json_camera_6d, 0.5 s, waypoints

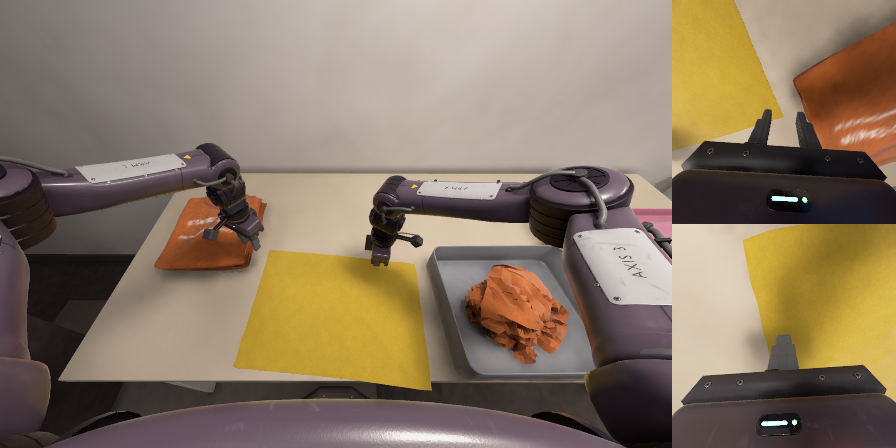R 128 118 750, 0 64 77, -18 76 -63, 0. L -253 57 715, 0 64 77, -86 -39 32, 35. Base. Head 0 50. Camera 697, 0 -64 -77
{"right": {"position": [0.128, 0.118, 0.750], "rotation": [0.983, 0.143, -0.116, -0.184, 0.758, -0.626], "gripper": 0.000}, "left": {"position": [-0.253, 0.057, 0.715], "rotation": [-0.503, 0.665, -0.552, -0.864, -0.385, 0.323], "gripper": 0.035}, "base": [0.000, 0.000, 0.000], "head": [0.001, 0.874]}

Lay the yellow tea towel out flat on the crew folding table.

{"right": {"position": [0.128, 0.139, 0.780], "rotation": [0.983, 0.142, -0.116, -0.184, 0.757, -0.627], "gripper": 0.000}, "left": {"position": [-0.253, 0.057, 0.714], "rotation": [-0.503, 0.665, -0.553, -0.864, -0.385, 0.323], "gripper": 0.035}, "base": [0.000, 0.000, 0.000], "head": [0.000, 0.874]}
